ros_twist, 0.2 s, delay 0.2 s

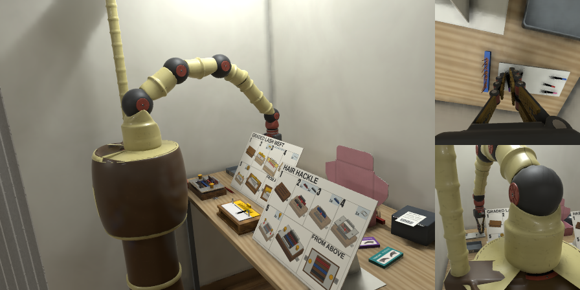R 709 270 48, 0 0 -100, -43 90 0, 10. Base. Camera 93 -1473 662, 17 95 -25, 98 -20 -9

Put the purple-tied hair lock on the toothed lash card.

twist: {linear: {x: -0.001, y: -0.003, z: 0.002}, angular: {x: 0.00, y: 0.00, z: 0.00}}
gripper: {position: 0.000}
cmd_vel: {linear: {x: 0.000, y: 0.000}, angular: {z: 0.00}}
